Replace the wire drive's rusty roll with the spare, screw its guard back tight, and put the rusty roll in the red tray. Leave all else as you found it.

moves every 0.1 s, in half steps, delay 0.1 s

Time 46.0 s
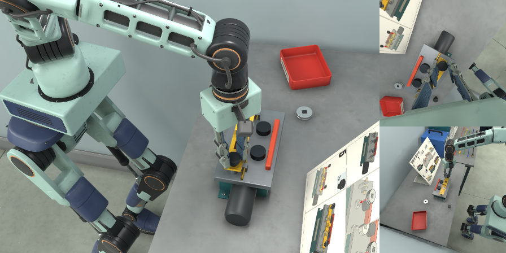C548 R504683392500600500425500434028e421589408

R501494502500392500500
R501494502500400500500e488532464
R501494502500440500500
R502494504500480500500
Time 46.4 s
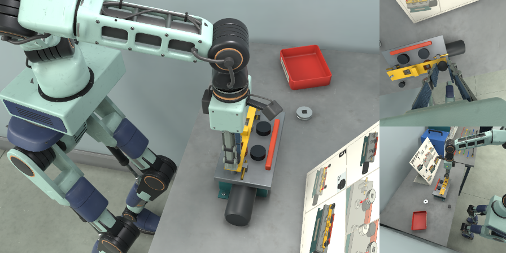C548 R504683392500600500482500402028e418595401

hold
hold
R502494504500502500514
R502494504500502500512
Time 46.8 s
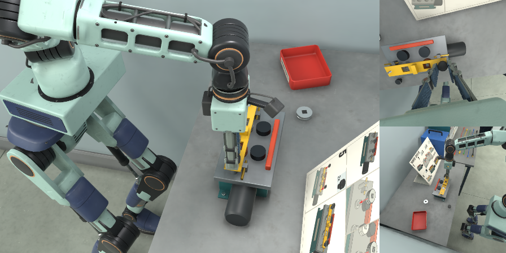C548 R504683392500600500484500401030e418595401

R501496502500500500500
hold
R499502498500508500500
R498502501500546500500
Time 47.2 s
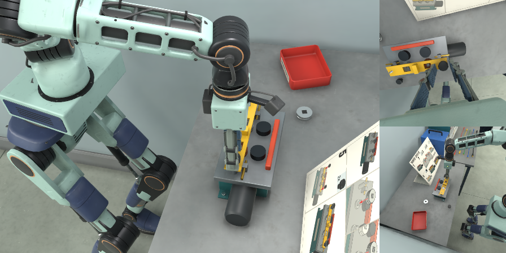C548 R504682392500600500482500402041e418595401

R498502501500586500500e507482521
R500500500500604500500
R500500500500608500500
R500500500500608500500
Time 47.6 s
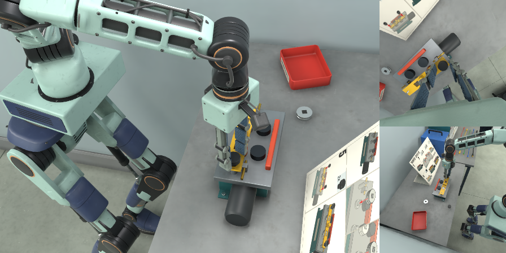C548 R504683392500600500420500439041e420590407

R500500500500606500500
R500500500500608500500
R500500500500606500500e511484526
R500500500500608500500
